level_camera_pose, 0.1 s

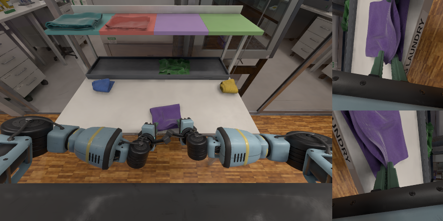R 67 516 332, -20 53 82, 0 -84 54, 2. L -50 516 306, 21 53 82, 0 84 -54, 17. Base. Head 0 52. Camera 1342, 0 78 62, 100 0 0
R517629333480553582500416554002 L487629327521553582500584446017 B500500500 E500500

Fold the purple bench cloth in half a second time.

R517628333480553582500416554013 L487628327521553582500584446017
